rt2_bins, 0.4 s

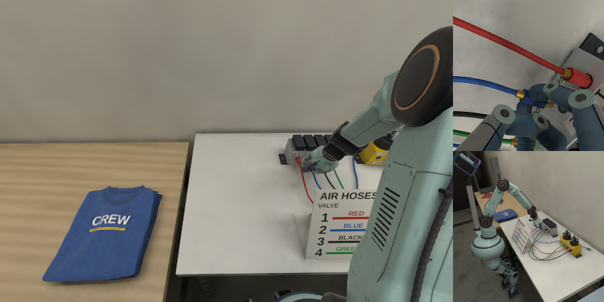R 426 -246 57, 29 -8 -95, 93 -22 30, 19, tips 0 28 101, 12 3 142, -11 0 142. Base. Camera 49 192 670, 66 -15 -74, -22 -98 0

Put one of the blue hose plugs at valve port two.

0 134 128 127 128 128 128 249 128 128 128 128 128 128 128 128 128 128 128 128
